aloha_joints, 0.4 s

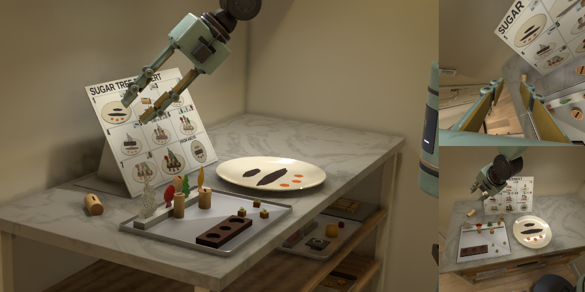R joints -18 46 121 1 -30 82, 869 269 246, 66 20 -73, -65 -34 -68, 50. Torso joints 309. Base. Camera 583 1933 608, 6 -96 -26, -100 -7 4
[-0.313, 0.797, 2.112, 0.014, -0.524, 1.439, 0.28, 0.309, 0.000, 0.000, 0.000]

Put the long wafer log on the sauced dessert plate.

[-0.326, 0.854, 1.919, 0.051, -0.142, 1.420, 0.28, 0.309, 0.000, 0.000, 0.000]
